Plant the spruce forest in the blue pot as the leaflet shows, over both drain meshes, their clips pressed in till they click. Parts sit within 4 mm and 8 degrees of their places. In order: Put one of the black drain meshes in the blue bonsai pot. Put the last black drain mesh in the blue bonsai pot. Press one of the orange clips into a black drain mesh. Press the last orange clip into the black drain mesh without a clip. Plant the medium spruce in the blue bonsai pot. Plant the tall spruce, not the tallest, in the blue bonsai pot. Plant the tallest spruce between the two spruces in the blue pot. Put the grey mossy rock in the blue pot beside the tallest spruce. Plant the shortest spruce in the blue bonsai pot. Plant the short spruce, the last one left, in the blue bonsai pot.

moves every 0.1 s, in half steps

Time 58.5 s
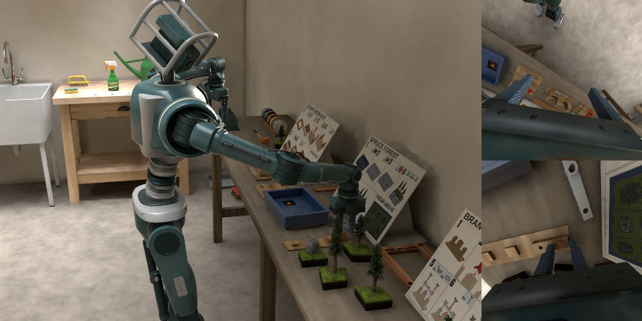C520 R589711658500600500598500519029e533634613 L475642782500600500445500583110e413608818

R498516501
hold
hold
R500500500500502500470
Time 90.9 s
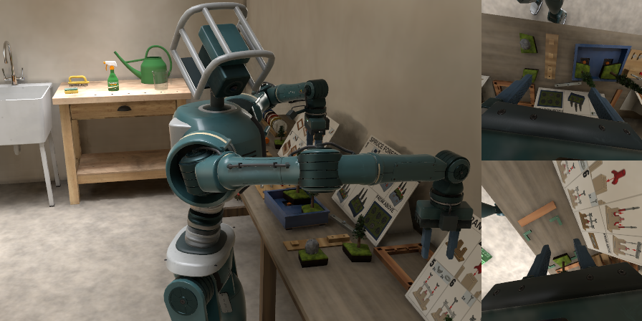C520 R611653518500600501600500495045e538592500 L559642668500600500492500600110e522608730

B513471476
B512473478
B511476480
B509479482
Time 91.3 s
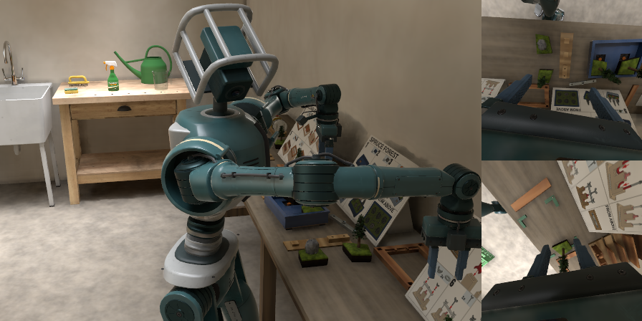C520 R608653495500600501599500488045e534592484 L567642648500600500499500600110e533608714

B508482485
B507485487
B506489490
B504492493
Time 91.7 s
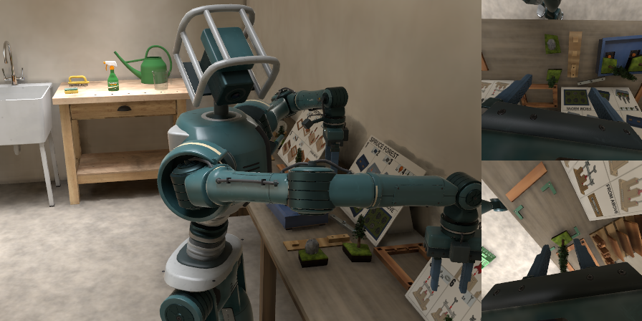C520 R605653484500600501599500485045e531592475 L570642639500600500502500600110e539608705

B502495496
hold
hold
hold
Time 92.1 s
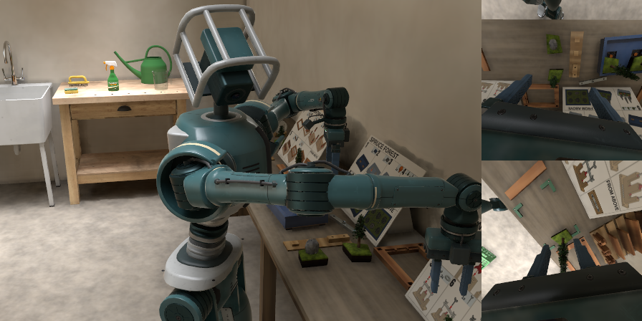C520 R605653483500600501599500484045e530592473 L570642638500600500503500600110e540608703

hold
hold
R490496478
R479492452
